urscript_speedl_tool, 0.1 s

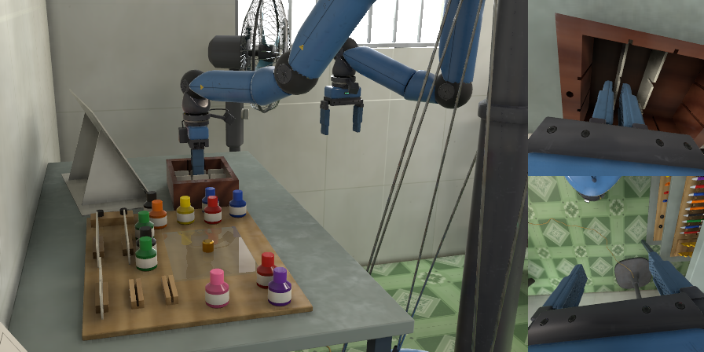R 225 376 1709, 0 100 0, -92 0 -38, 94. L -169 447 1512, 0 100 0, 23 0 -97, 14. Base. Camera 496, 0 29 96, 100 -1 0

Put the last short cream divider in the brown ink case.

speedl(in_tool([0.000, 0.000, 0.000, 0.00, 0.00, 0.00]), a=5) # right
rq_move(0) # right
speedl(in_tool([0.000, 0.000, 0.000, 0.00, 0.00, 0.00]), a=5) # left
rq_move(218) # left
set_base([0.000, 0.000, 0.00])
